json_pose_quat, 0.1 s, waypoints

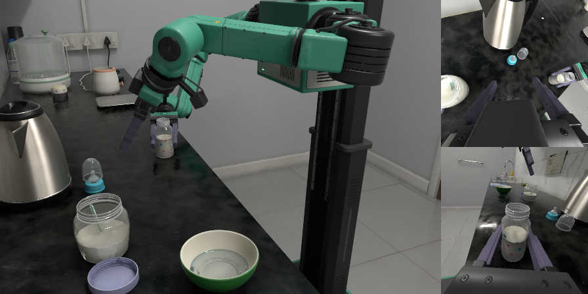R 436 -65 45, 25 94 -24, 97 -26 0, 47. L 548 158 174, 31 -51 -80, -49 -81 33, 80. Camera 656 912 441, -34 -86 -38, -93 37 0
{"right": {"position": [0.436, -0.065, 0.045], "rotation": [0.376, -0.625, -0.477, -0.490], "gripper": 0.047}, "left": {"position": [0.548, 0.158, 0.174], "rotation": [0.228, 0.925, -0.213, 0.218], "gripper": 0.080}}

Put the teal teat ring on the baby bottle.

{"right": {"gripper": 0.042}, "left": {"position": [0.561, 0.125, 0.172], "rotation": [0.145, 0.905, -0.324, 0.235]}}
